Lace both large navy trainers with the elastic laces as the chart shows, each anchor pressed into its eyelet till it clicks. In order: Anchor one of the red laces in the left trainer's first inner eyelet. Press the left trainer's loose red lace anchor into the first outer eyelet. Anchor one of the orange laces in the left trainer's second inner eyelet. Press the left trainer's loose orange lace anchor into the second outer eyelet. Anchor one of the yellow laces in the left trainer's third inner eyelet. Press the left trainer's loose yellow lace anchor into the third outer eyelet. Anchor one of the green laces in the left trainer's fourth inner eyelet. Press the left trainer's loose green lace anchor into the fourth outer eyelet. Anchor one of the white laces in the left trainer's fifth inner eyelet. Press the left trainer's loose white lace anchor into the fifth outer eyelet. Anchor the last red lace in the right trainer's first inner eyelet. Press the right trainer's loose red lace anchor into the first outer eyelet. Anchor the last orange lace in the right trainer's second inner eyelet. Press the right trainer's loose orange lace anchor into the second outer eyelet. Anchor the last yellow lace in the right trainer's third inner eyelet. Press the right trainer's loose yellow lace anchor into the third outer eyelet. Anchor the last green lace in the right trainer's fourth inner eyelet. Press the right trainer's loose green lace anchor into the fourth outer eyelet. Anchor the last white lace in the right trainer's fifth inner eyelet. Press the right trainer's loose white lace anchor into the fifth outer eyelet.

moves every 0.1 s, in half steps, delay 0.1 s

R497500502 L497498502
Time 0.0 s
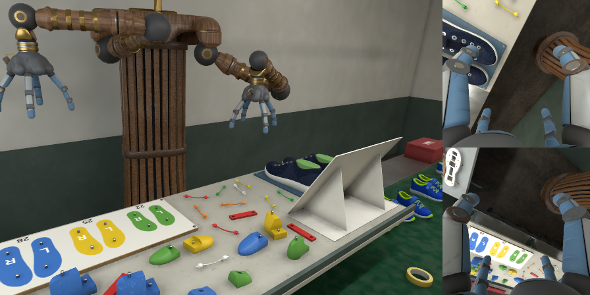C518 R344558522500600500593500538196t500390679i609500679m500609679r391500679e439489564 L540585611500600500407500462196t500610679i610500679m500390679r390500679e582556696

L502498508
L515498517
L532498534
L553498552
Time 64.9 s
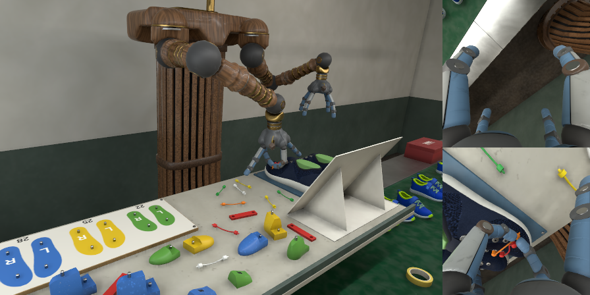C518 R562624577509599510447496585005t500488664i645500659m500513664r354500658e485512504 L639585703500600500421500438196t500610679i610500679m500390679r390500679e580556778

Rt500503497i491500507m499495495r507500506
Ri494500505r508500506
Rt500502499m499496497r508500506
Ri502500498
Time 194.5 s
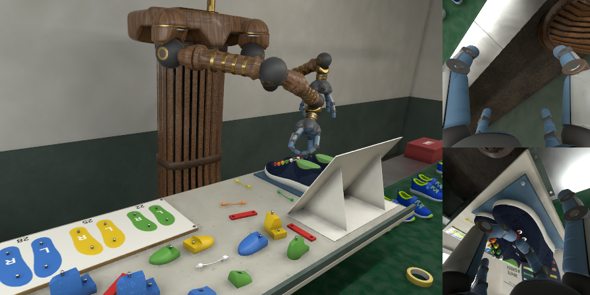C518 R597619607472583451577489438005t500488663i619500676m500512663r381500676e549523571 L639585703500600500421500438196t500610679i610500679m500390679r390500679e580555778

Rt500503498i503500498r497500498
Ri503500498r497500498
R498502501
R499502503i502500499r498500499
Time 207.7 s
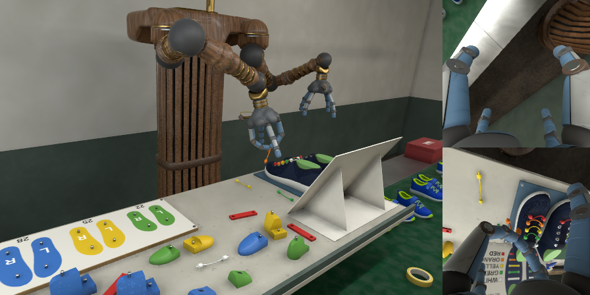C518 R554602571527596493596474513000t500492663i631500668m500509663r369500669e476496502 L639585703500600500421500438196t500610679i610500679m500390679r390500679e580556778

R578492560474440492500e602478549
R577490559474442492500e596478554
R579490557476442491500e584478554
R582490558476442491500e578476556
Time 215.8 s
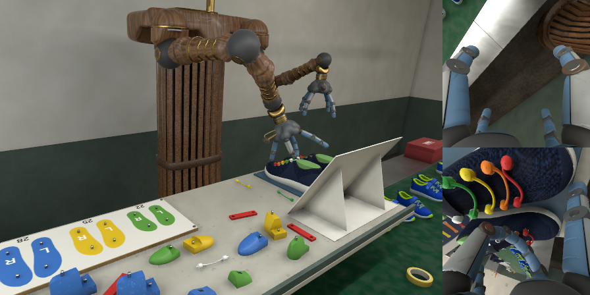C518 R591618596547588492530493595000t500494660i633500669m500507661r367500667e516501523 L639585703500600500421500438196t500610679i610500679m500390679r390500679e580556778

Ri494500504r508500505
Ri493500504r508500505
Rr509500504
Rr508500504
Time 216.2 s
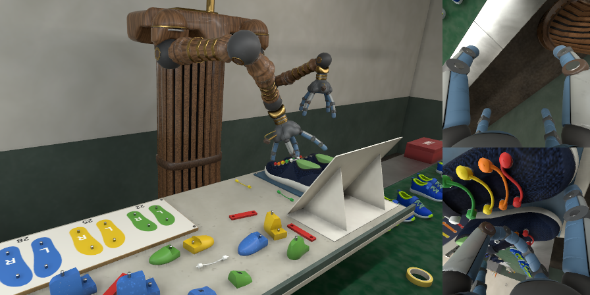C518 R592619596547588492530493595000t500495660i626500673m500507661r376500673e517502524 L639585703500600500421500438196t500610679i610500679m500390679r390500679e581556778

Ri497500501
Ri497500502
R498506497i497500501m500478482
R496502498t500508493i505500497m500485487r493500496
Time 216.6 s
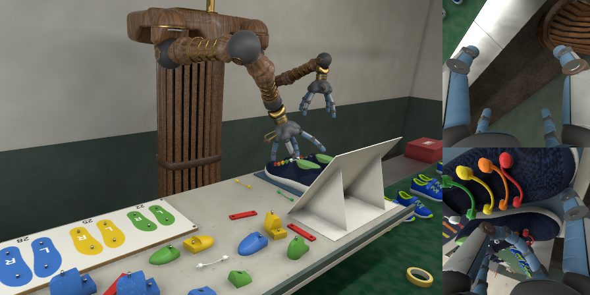C518 R592619596547588492530493595000t500495660i621500675m500507661r384500677e517502524 L639585703500600500421500438196t500610679i610500679m500390679r390500679e581556778

R493496497t500497499i515500491m500498496r481500489e502490503
R488482500500504500500t500490502i519500488m501508501r478500486
R484468505503510501500t500491502i516500489m500509502r483500489
R487464510508526502500i512500490r488500491
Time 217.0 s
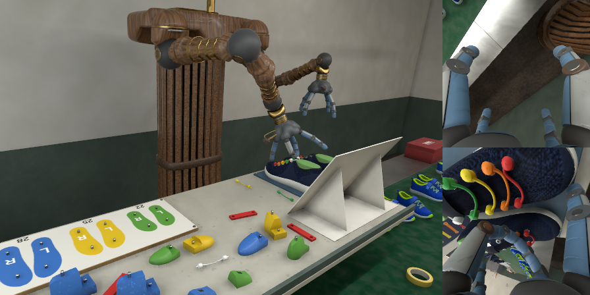C518 R591618596547588491531493595000t500490661i633500668m500509660r368500668e516500524 L639585703500600500421500438196t500610679i610500679m500390679r390500679e581556778

R496468512515546505500i508500493r492500494e511508507
R508474514519562508500t500499500r494500495e525518518
R515478514521572508500e531524524
R518480515521574508500e528530523
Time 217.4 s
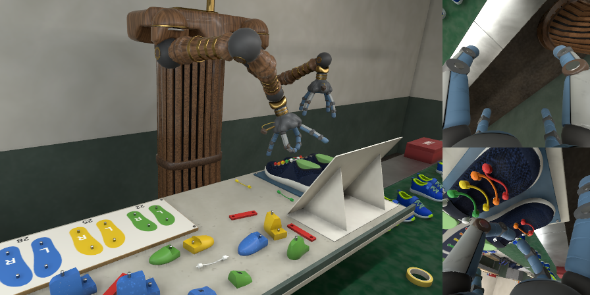C518 R590611598541590487559485579013t500484663i645500658m500516663r356500659e518501525 L639584703500600500421500438196t500610679i610500679m500390679r390500679e580556778

R517480513520574509500e525530522
R515480514520574509500e527530526 Le503498501
R516482516519576508500e528526527
R516494516513576506500e536528537 Le499496498
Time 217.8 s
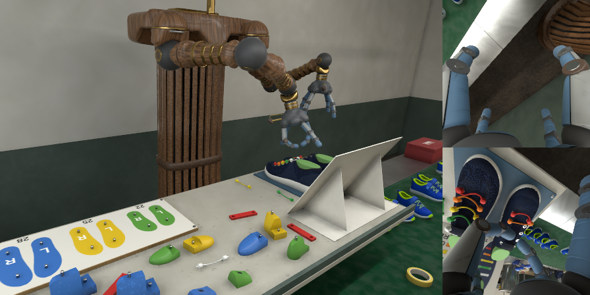C518 R594607601525595483593481531013t500484663i645500658m500516663r354500657e523507529 L639585703500600500421500438196t500610679i610500679m500390679r390500679e581556778

R516506516506576506500e540534543
R519508516502578503500e546526554
R516520516499578503500e541534552
R518516515498576504500e539532553
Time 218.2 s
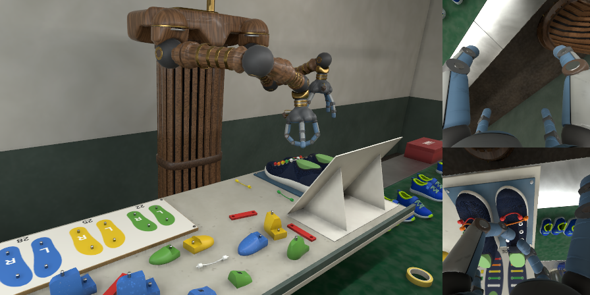C518 R598608604509597479595485472013t500484663i645500658m500516663r354500657e531514538 L639585703500600500421500438196t500610679i610500679m500390679r390500679e580556778

R518518515498574504500e536532553
R515522514499562503500e526536543
R514520512500546500500e522526536
R509520507500526500500
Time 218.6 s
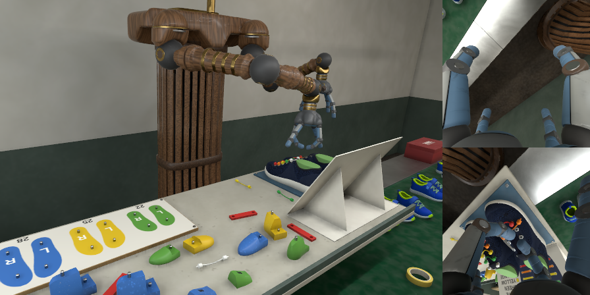C518 R602612607493597478567488426013t500484663i646500658m500516663r354500657e538521547 L639585703500600500421500438196t500610679i610500679m500390679r390500679e580556778

R501518506500508500500
R499506503
hold
R497498499
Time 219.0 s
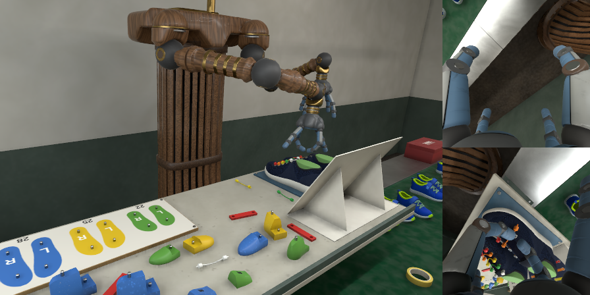C518 R604616608490597478557488419013t500484663i646500658m500516663r354500657e539524550 L639585703500600500421500438196t500610679i610500679m500390679r390500679e581556778

hold
hold
R497502499504500502500
R499508498508500505500
R499510498508500505500
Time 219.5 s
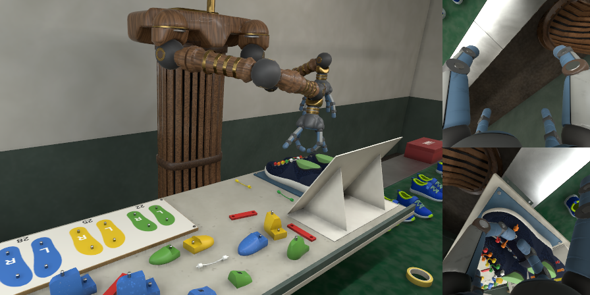C518 R604616608490597479558489419013t500484663i646500658m500516663r354500657e539524550 L639585703500600500421500438196t500610679i610500679m500390679r390500679e581556778

R499508498508500505500
R496510498508500505500
R496510498508500505500
R497510499508500505500
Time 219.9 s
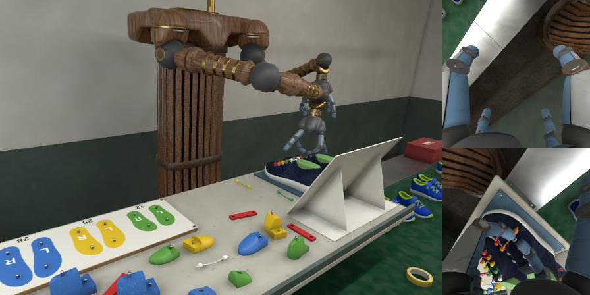C518 R604619608486598485558496419013t500484663i646500658m500516663r354500657e538527549 L639585703500600500421500438196t500610679i610500679m500390679r390500679e581556778

R497510499
R496510498503500501500
R495510499
R495508499
